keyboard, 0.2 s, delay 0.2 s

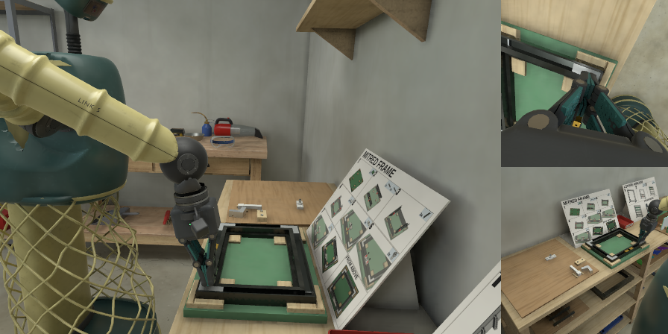R -74 366 574, 19 98 -1, -98 19 2, 0. Camera 1294, 1 25 97, 100 -3 0

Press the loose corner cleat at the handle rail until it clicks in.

> f2
